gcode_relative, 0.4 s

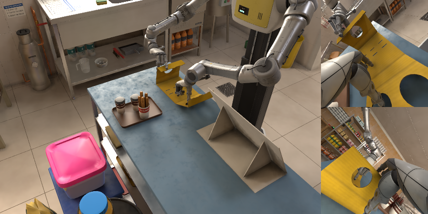R 499 -287 99, 36 59 -73, 12 74 66, 74, tips 9 -10 133, 16 114 133, 7 47 80, -11 43 71. L 526 -69 25, 13 12 -98, 16 98 14, 72, tips 9 10 133, 16 -109 135, 7 -47 80, -11 -44 71. Base. Camera 1440 806 1055, -49 -58 -66, -76 65 0

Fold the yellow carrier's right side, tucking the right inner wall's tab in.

T1 G91 G1 X3.1 Y17.7 Z-24.7 A-12.4 B2.3 C-0.1 S73.5
T1 M100 (index) 0.8 -0.9 0.9
T2 G91 G1 X0.0 Y0.0 Z0.0 A0.0 B0.0 C0.0 S56.7
